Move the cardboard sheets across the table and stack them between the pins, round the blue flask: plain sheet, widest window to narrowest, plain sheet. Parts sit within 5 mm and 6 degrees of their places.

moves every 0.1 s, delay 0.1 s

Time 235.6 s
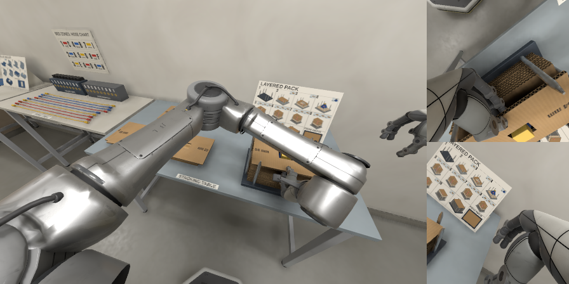C541 R637574329501600508533492594056t513515634i526587635m507587635r489543571e650529214 L566607328532517593503402517002t517462633i525444635m507444634r489453560e494545335 E514541

Lt495479492
Lt495479491
L499499499499500500500t496484494i499505498m499504498
L499497500494500502500t498494498i500502499m500501499
L499496500489500504500t500501500i500499500m500499500
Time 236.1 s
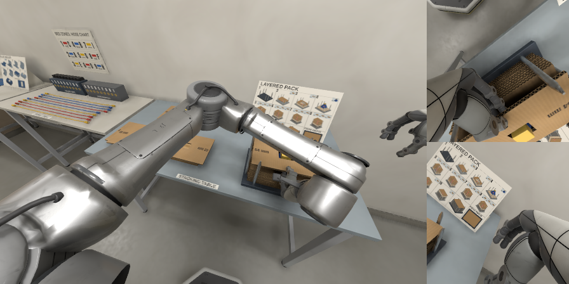C541 R637574329501600508533492594056t513515634i526587635m507587635r489543571e650529214 L566607328532519593503402519002t516462633i526444635m507444634r489453560e494545335 E514541

L499496500487500505500
L499497500487500505500i500499500m500499500
L499498499487500505500t500501500i500499500
L499499499486500505500t500503500i500497500m500497500
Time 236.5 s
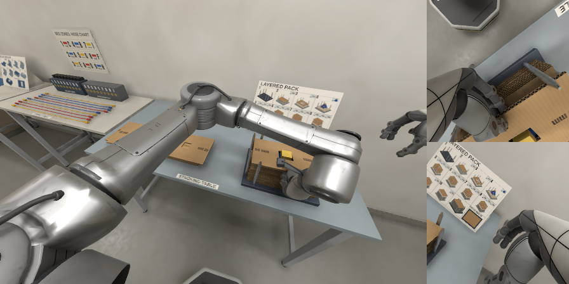C541 R637574329501600508533492594056t513515634i526587635m507587635r489543571e650529214 L566606328530539587511408537006t516464634i526442635m507442635r489453560e490546337 E514541

L499500499486500506500t499507500i501490500m500491500r500502503
L498501499488500505500t499509500i500487500m500487500r500503507
L496500494493500503500t498509500i500487500m500487500r500503507
L494499487t499508500i499490500m500490500r500501506
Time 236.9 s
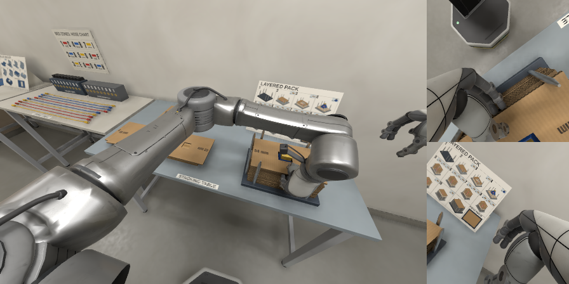C541 R637574329501600508533492594056t513515634i526587635m507587635r489543571e650529214 L566607327526556578517417554025t515472634i526431635m507430634r489456565e488549338 E514541

L491497479i500493501m500494501r500500504
L485496475500500500500t500501501r500500503
L470496483t500499500i500499500
L454496496t500498500m499500500
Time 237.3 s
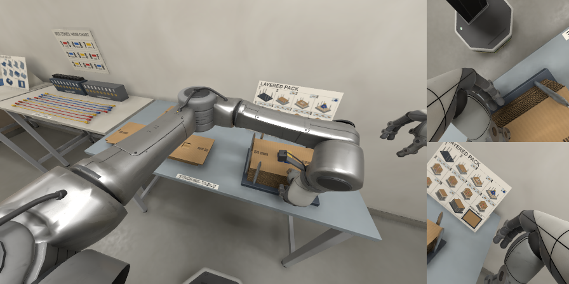C541 R637574329501600508533492594056t513515634i526587635m507587635r489543571e650529214 L561607318526557578518418554039t514478634i526422636m507423635r489456571e488549339 E514541

L446501508
L445506516
L446509519
L446511519e445503512
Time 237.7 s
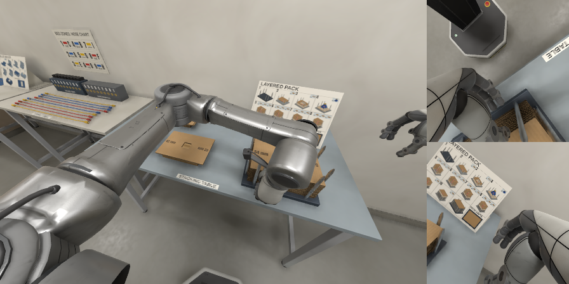C541 R637573329501600508533492594056t513515634i526587635m507587635r489543571e651529214 L540608322527557578518418554038t514476634i526423635m506423635r489456571e471549345 E514541

L446511519e443500508
L446509520e440501505
L446508520
L446506520
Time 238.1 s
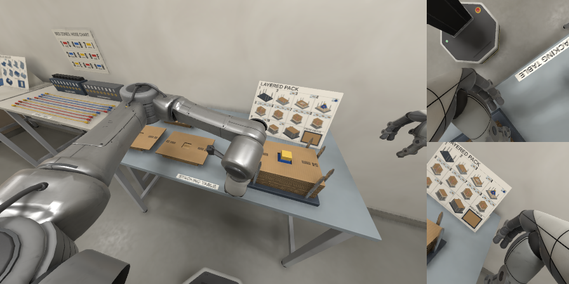C541 R637574329501600508533492594056t513515634i526587635m507587635r489543571e650529214 L517612331527557578518418554038t514476634i526423635m506423635r489456571e446550349 E514541

L446506519
L446504519
L445503518e434491479
L445502518e435489473
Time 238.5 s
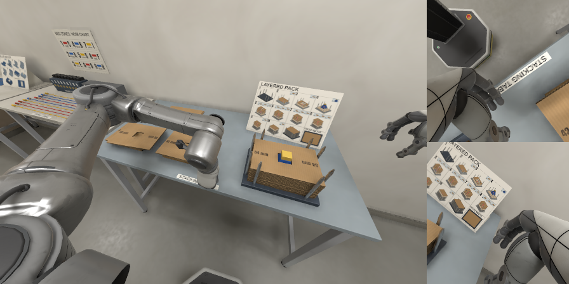C541 R637574329501600508533492594056t513515634i526587635m507587635r489543571e651529214 L495615340526557578518418554038t514476634i526423635m506423635r489456571e418550345 E514541

L446501519e437488468
L446500519e439487463
L446500519e446485460
L446501518
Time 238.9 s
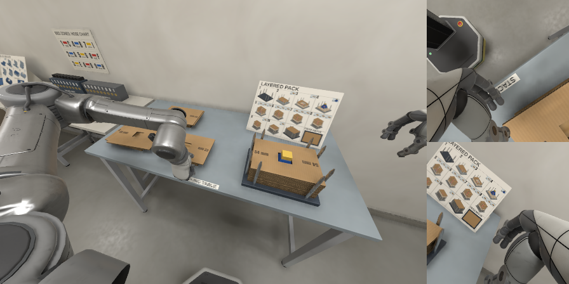C541 R637574329501600508533492594056t513515634i526587635m507587635r489543571e651529214 L472615348526557578518418554038t514476634i526423635m506423635r489456571e390544331 E514541

L446501518
L446501518
L446500519
L446500519
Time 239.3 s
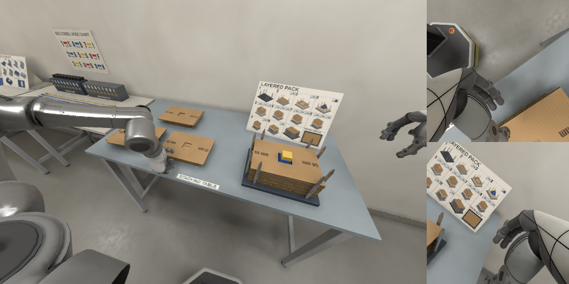C541 R637574329501600508533492594056t513515634i526587635m507587635r489543571e651529214 L450616356526557578518418554038t514476634i526423635m506423635r489456571e371538312 E514541

L446501518
L446501518
L447500519
L447500519
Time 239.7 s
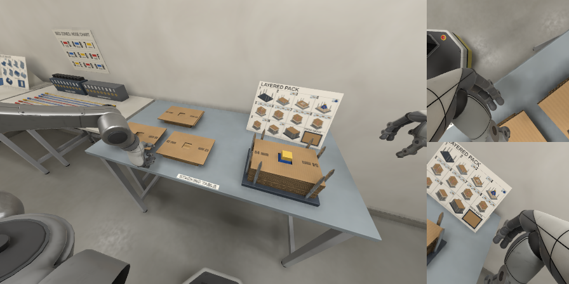C541 R637574329501600508533492594056t513515634i526587635m507587635r489543571e651529214 L427617365526557578518418555038t514476634i526423635m506423635r489456571e361533295 E514541

L446501518
L446501518
L446500518
L447500518
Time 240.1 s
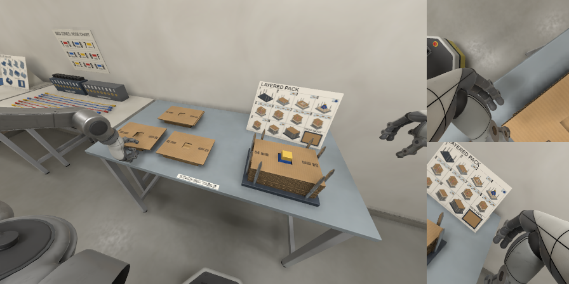C541 R637574329501600508533492594056t513515634i526587635m507587635r489543571e651529214 L404617373526558578518418555038t514476634i526423635m506423635r489456571e357529286 E514541

L447500518
L448501517
L454500515
L462500513
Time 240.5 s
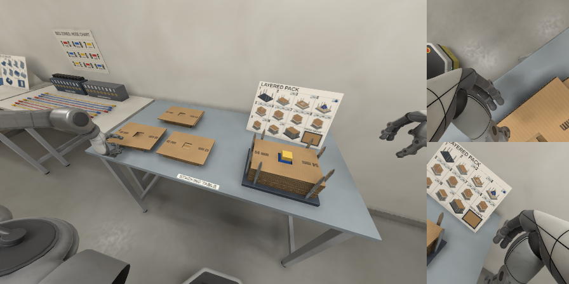C541 R637574329501600508533492594056t513515634i526587635m507587635r489543571e651529214 L382618381526557578518418555038t514476634i526423635m506423635r489456571e357529283 E514541

L478500507
hold
hold
hold
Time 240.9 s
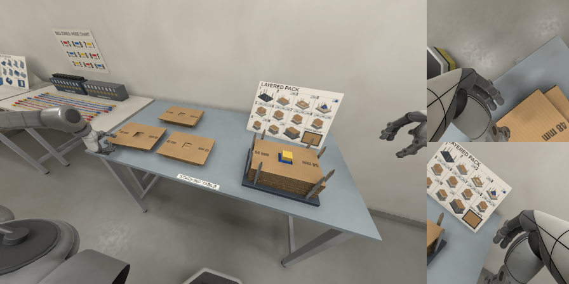C541 R637574329501600508533492594056t513515634i526587635m507587635r489543571e652529214 L374618384526557578518418554038t514476634i526423635m506423635r489456571e357530283 E514541

hold
hold
L501499499
L502499499
hold
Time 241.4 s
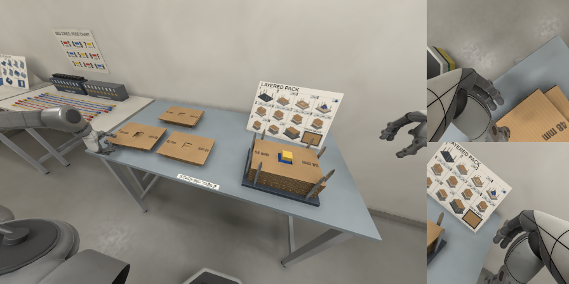C541 R637574329501600508533492594056t513515634i526587635m507587635r489543571e652529214 L374618384526557578518418554038t514476634i526423635m506423635r489456571e357530283 E514541

hold
hold
L511498495500497500500
L521498492500494500500
L526497490500494500500
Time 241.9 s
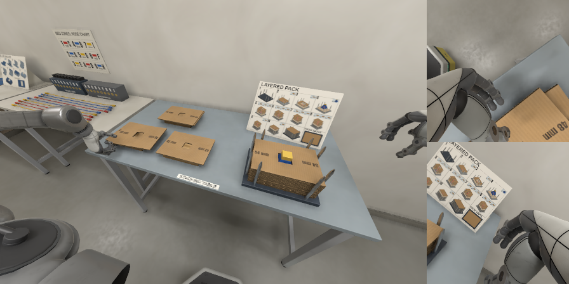C541 R637574329501600508533492594056t513515634i526587635m507587635r489543571e652529214 L376618383525557578517418555038t514476634i526423635m506423635r489456571e357530283 E514541

L524497491500495500500
L515498494500496500500
hold
hold
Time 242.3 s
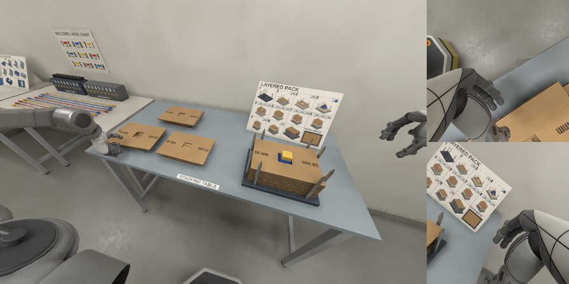C541 R637574329501600508533492594056t513515634i526587635m507587635r489543571e651529214 L385617380518557580513418555038t514476634i526423635m506423635r489456571e357529283 E514541

hold
L501511505499501500500t500499500i500502500m500502500
L503522511t501496500i500505500m500505500e505513521
L504525514
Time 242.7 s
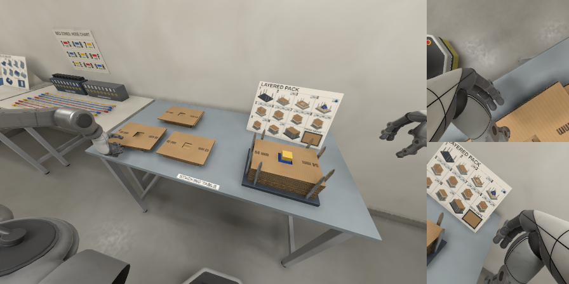C541 R637574330501600508533492594056t513515634i526587635m507587635r489543571e651529215 L385619381518557580513418556037t514476634i526423635m506423635r489456571e357531285 E514541

L503519513t501496500i500505500m500505500
L502514508t501497500i500505500m500505500
L502508506t501497500i500505500m500505500
L501503503t501497500i500505500m500505500
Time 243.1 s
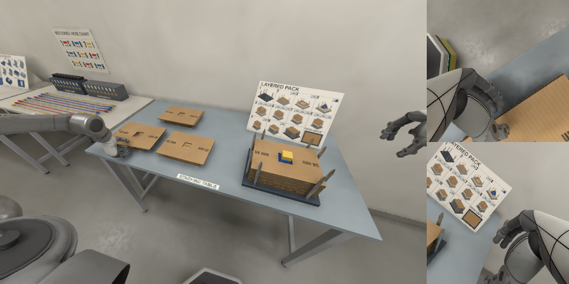C541 R637574329501600508533492594056t513515634i526587635m507587635r489543571e651529214 L386628387519558579513418556025t515471634i526430635m506430635r489456571e359535292 E514541

Lt501496500i500505500m500505500
Li500505500m500505500
Lt501496500i500505500m500505500
Lt501496500i500505500m500505500
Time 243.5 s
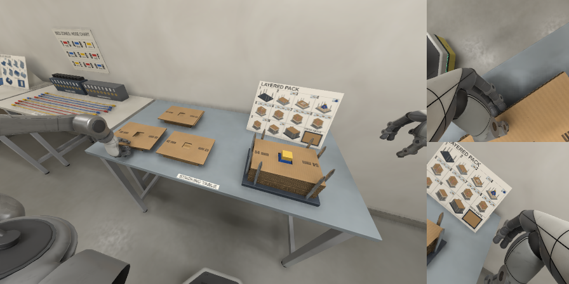C541 R637574329501600508533492594056t513515634i526587635m507587635r489543571e651529214 L387629388519558579513418556015t516467634i526436636m506436636r489456571e359536293 E514541

Lt500501500i500506500m500505500
Li500506500m500501500
Lt501494499i499502499m500502499
Lt501489498i499503498m500503498r500500498
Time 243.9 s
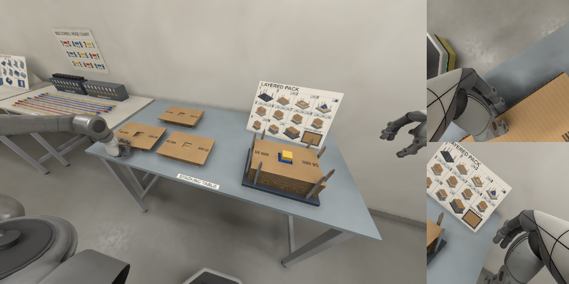C541 R637574329501600508533492594056t513515634i526587635m507587635r489543571e651529214 L387629388519558579513418556010t516468634i526442636m506441636r489456571e359536293 E514541

Lt501488498i499504498m500505498r500500497
Lt501489497i499506497m500506497r500500497
Lt501488496i498507497m500507497r500500497
Lt501487496r500500497
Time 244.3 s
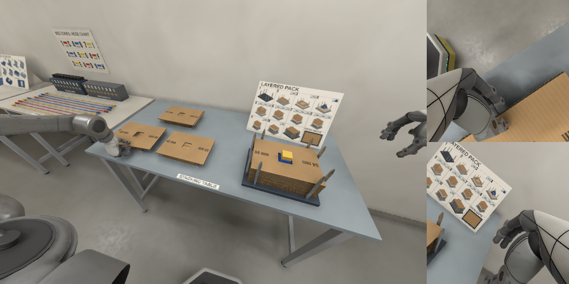C541 R637574329501600508533492594056t513515634i526587635m507587635r489543571e651529214 L387629388519558580513418556006t516464634i526442635m507442635r489456568e359536293 E514541

Lt501486496i498508498m499507497r500499497
L500499498501501500500t501485495i498508497
L499498494505501499500t501484495m499508496r500499498
L498496490509500497500t501483494i498509496
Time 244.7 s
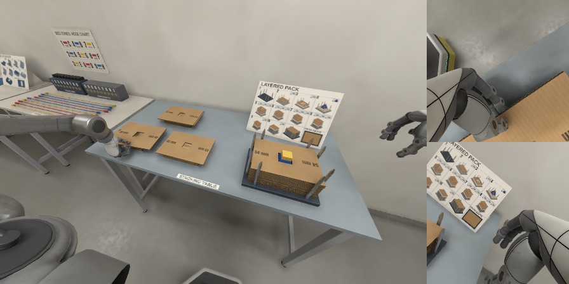C541 R637574329501600508533492594056t513515634i526587635m507587635r489543571e651529214 L387629388519557580513418556006t516464634i525442636m507442635r489455565e359536293 E514541

L498492490514500496500t501482494m499509495r500499498
L499489494518500496500t501480494
L499486498519500496500t501479493i498509497m499509496r500499498
L500480500518500496500t501478492
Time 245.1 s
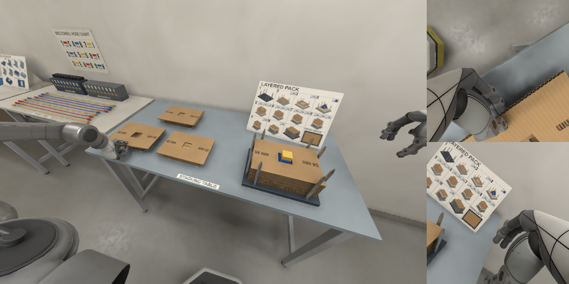C541 R637574329501600508533492594056t513515634i526587635m507587635r489543571e651529214 L386626386521540589509408539003t516463634i525444635m506444634r489454562e357533286 E514541

L501465502513500496500t501477491i498509496m500509496
L502450504509500498500t501477491
L504442506507500498500t501477491i498508497m500507497r500500499
L508445504506501498500t501476491
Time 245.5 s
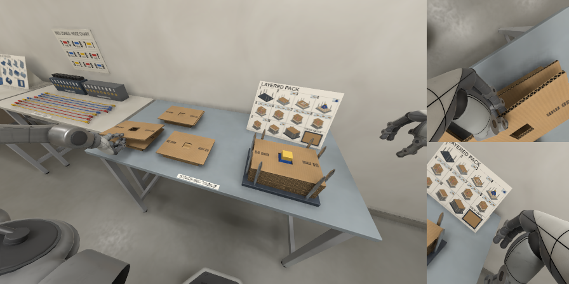C541 R637574329501600508533492594056t513515634i526587635m507587635r489543571e652529214 L386611387522521595505402520002t516463634i525445634m507445634r489454561e356527278 E514541

L523458497504502499500t501477491
L540472489503502499500t501477491
L549482485503503499500t500476491
L553485483502503500500t500476491
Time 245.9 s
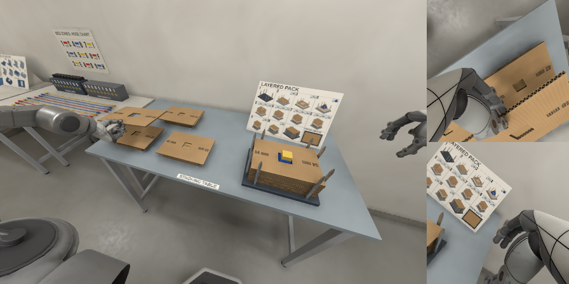C541 R637574330501600508533492594056t513515634i526587635m507587635r489543571e652529215 L396593386524515596503401514002t516463634i525445635m507445634r489454560e356521273 E514541

L554488482501503500500t500476491
L553489482501502500500t500476491
L554491482501502499500t500476491
L554492481501502499500t500476491
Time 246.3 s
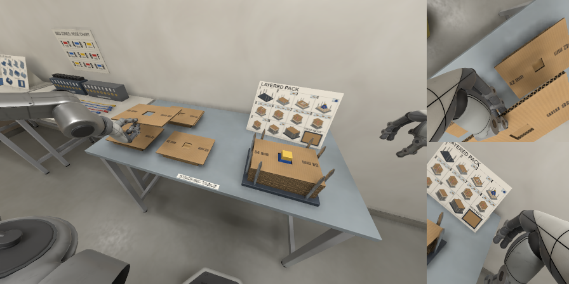C541 R637574330501600508533492594056t513515634i526587635m507587635r489543571e651529215 L418588379528512595503401512002t516463634i525445635m507445634r489454560e357522276 E514541

L554493481501502500500t500476491
L554494482501502500500t500476491e511514540
L555495482t500476491e517515548
L555496482501501499500t500476491e523516553
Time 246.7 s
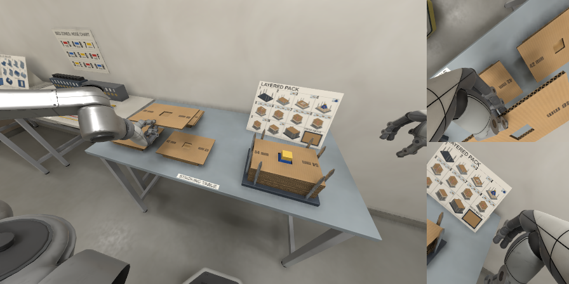C541 R637574330501600508533492594056t513515634i526587635m507587635r489543571e651529215 L441585371531511595503401510002t516463634i525445635m507445634r489454560e359527288 E514541

L555498482t499476491i498507497
L555499482501500500500t499476491
L555499482501500500500t499476491m499507497
L555499482t499476491e556519561
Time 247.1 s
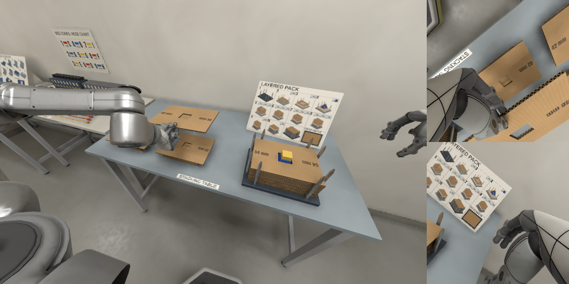C541 R637574329501600508533492594056t513515634i526587635m507587635r489543571e651529214 L464584364532510594503400509002t516463634i525445635m507445634r489454560e371535312 E514541

L554499481502500499500t499476491i499508497e565517556
L554500481t499476491e572515550
L554500481t499476491
L554500481t499476490i498507497
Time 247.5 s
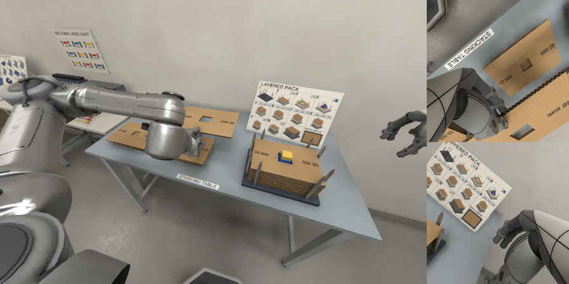C541 R637574329501600508533492594056t513515634i526587635m507587635r489543571e651529214 L488584356532508595502400507002t516463634i526445635m507445634r489454560e398542336 E514541

L554500479501500500500t499476490e578509527
L553501479t499476490m499507497e581491517
L553501478t498476490e580475508
L552501478t498476490e575468500
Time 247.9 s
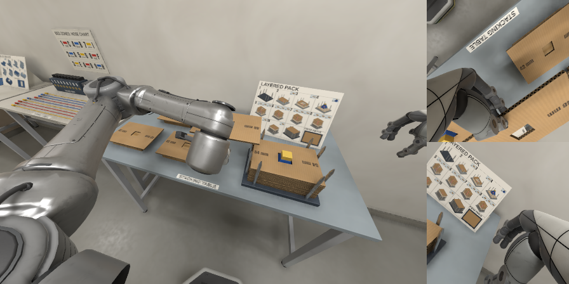C541 R637574329501600508533492594056t513515634i526587635m507587635r489543571e651529214 L511585348531507595503400506002t516463634i526445635m507445634r489454560e432544347 E514541

L552500479t498476491e572470492
L552500479t498476491e565479489
L551501479500501499500t498476490e560489486
L551501479t498476490e558487481
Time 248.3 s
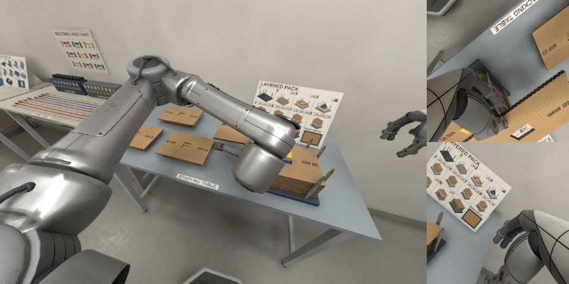C541 R637574329501600508533492594056t513515634i526587635m507587635r489543571e650529214 L534585339531506595503400506002t516463634i526445635m506445634r489454560e463532345 E514541

L551501479t498476490i498507497e556491478
L551500479t498476490
L546500481500501500500t497476490m500507497
L536500485t497476490
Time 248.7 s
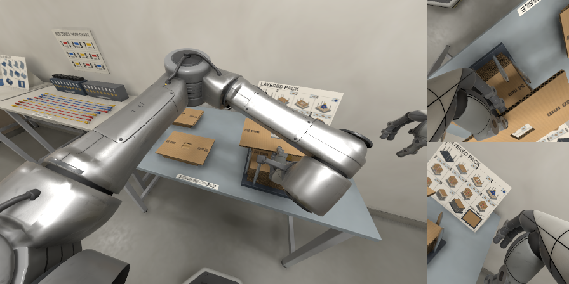C541 R637574329501600508533492594056t513515634i526587635m507587635r489543571e650529214 L556586331531506595502400505002t516462634i526444635m506445634r489454560e487529337 E514541

L520500491t497476490
L505499497500501499500t497476491
Lt497476491i498507498
L498499500t497476491
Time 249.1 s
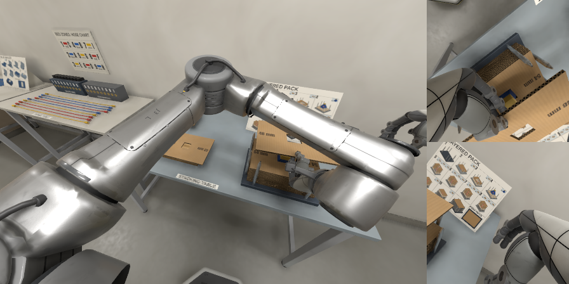C541 R636574329501600508533492594056t513515634i526587635m507587635r489543571e650529215 L566586327531506595502400505002t516462634i526444635m507445634r489454560e496530332 E514541

L499500499t497476490
L499505500497502501500t497477490
L498510502494503503500t497477491
L498514502494502503500t496477491
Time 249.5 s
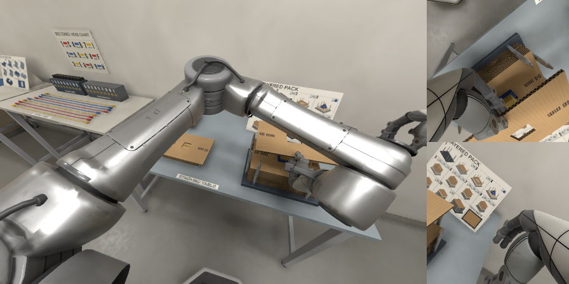C541 R637574329501600508533492594056t513515634i526587635m507587635r489543571e650529214 L566588327533507594503400507002t516462634i525444636m507445635r489454560e495531333 E514541

L498516501t496477491
L499517499498501500500t496477491
L499517498498501500500t496477491
L498517499498500501500t496477491
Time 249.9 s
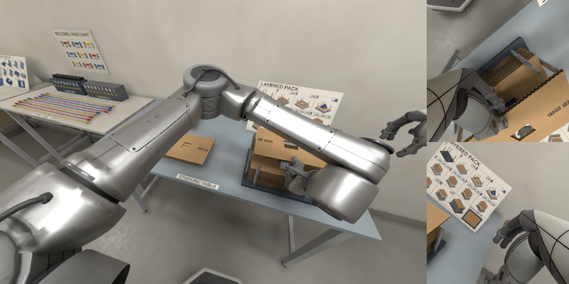C541 R637574329501600508533492594056t513515634i526587635m507587635r489543571e650529214 L566595328534514593506401513002t516462634i525444636m507445635r489454560e494536334 E514541

L498517500t496477491
L499517500498500500500t496477491m499507497
L499515499t496477490
L499509499t496477490
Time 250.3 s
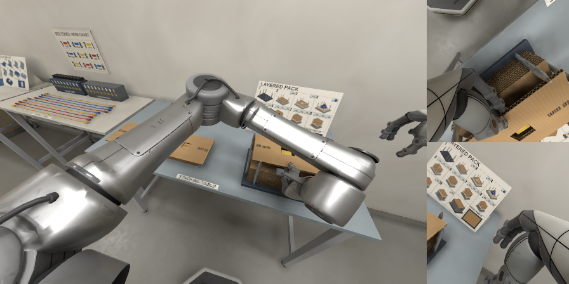C541 R637574329501600508533492594056t513515634i526587635m507587635r489543571e650529214 L566602328534517593506401516002t516462634i525444636m507445635r489454560e494541335 E514541

L499503499t495477491
Lt495477491
Lt495477491
L498498499t495477491
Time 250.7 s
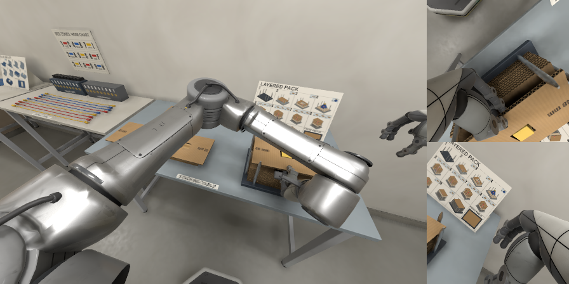C541 R637574329501600508533492594056t513515634i526587635m507587635r489543571e650529214 L566605328534518592506402516002t517462634i525444636m507444635r489454560e494543335 E514541

Lt495477491i499507497
L499498499497500501500t497488496i499504498m500503498
L499498500491499503500t500499500i499500500m500501500
L499497500487499504500t500501500i499499500m500499500
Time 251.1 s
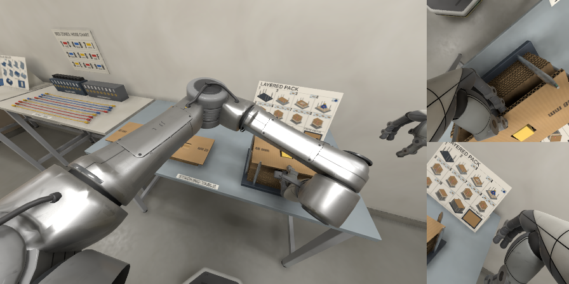C541 R637574329501600508533492594056t513515634i526587635m507587635r489543571e650529214 L566605328534519592507402518002t516462634i526444635m507444635r489454560e494543335 E514541

L499496500486499504500i500499500
L499497500487499504500i500499500m500499500
L499499500487499504500t500500499i500499500m500499500
L499500499486499504500t499504500i500495500m500495500r500500501
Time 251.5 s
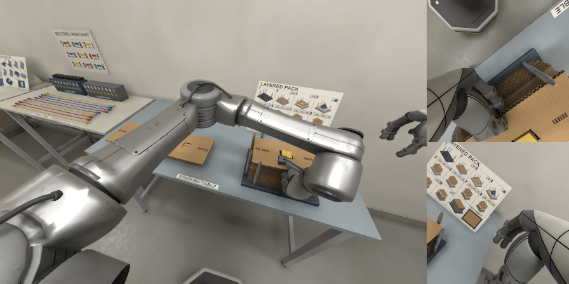C541 R637574329501600508533492594056t513515634i526587635m507587635r489543571e650529214 L566605327531539587513408537006t516464634i525442636m507442635r489454560e490545337 E514541

L499500499486499504500t499509500i500488500m500488499r500502505
L498500496490499503500t498510500i500486500m500486500r500501506
L496500491495499502500t498510500i500487500m500487500r500501506
L493498483t499507500i501489500m500492501r500501506
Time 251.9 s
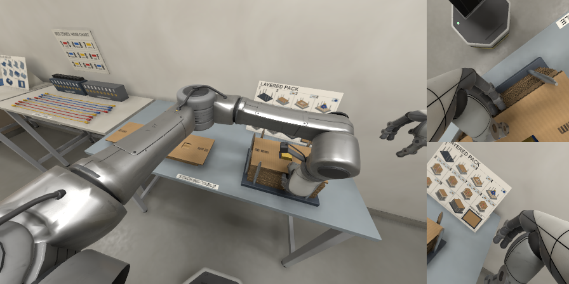C541 R637574329501600508533492594056t513515634i526587635m507587635r489543571e650529214 L566606326526556578517417554025t515472634i525432635m507431635r489455565e487548339 E514541

L490496476t499503500i500495500
L479495479500500500500t500499500
L462495489498500501500m500499500r500500501
L450498502497500501500
